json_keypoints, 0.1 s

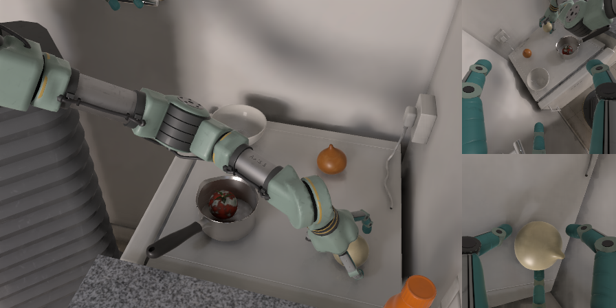R 580 -561 -25, 53 -7 -85, 50 -78 37, 88, tips 0 -52 146, 45 26 146, -45 26 147. L 398 3 352, 39 -66 -65, -86 -51 1, 142, tips 0 82 147, 71 -41 147, -71 -41 147. Camera 103 -917 739, 36 64 -68, 87 -49 -1
{"right": {"points": [516.1, -553.6, 76.7, 552.4, -519.2, -45.1, 606.7, -603.7, -4.6], "thumb": [0.0, -52.1, 146.3], "index": [45.1, 26.2, 146.3], "middle": [-45.1, 26.3, 146.6]}, "left": {"points": [351.2, 81.5, 429.5, 327.9, -38.7, 352.1, 467.2, 44.1, 351.3], "thumb": [0.0, 82.0, 146.6], "index": [71.1, -41.1, 146.5], "middle": [-71.1, -41.0, 146.5]}}

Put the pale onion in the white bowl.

{"right": {"points": [516.1, -553.4, 76.7, 554.6, -522.6, -43.5, 604.5, -600.2, -6.2], "thumb": [0.0, -47.1, 146.3], "index": [41.1, 23.2, 146.3], "middle": [-41.1, 23.3, 146.6]}, "left": {"points": [351.1, 81.5, 429.4, 327.8, -38.7, 352.1, 467.2, 44.1, 351.3]}}
